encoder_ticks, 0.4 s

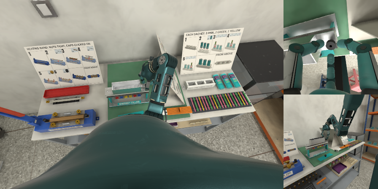R joints 23 25 99 43 -105 131, 501 -90 176, -3 10 -99, -70 -72 -5, 34, tips 0 -25 153, 22 13 152, -22 13 152. Torso joints 748. Base. Head -7 62. Camera 94 -8 823, 47 -6 -88, -12 -99 0
2315,2330,3170,2542,857,3540,34,0,-25,153,22,13,152,-22,13,152,748,0,0,2048,1969,2753

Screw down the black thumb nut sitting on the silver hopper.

2315,2323,3151,2537,876,3524,34,0,-24,153,21,12,152,-22,13,152,748,0,0,2048,1969,2753
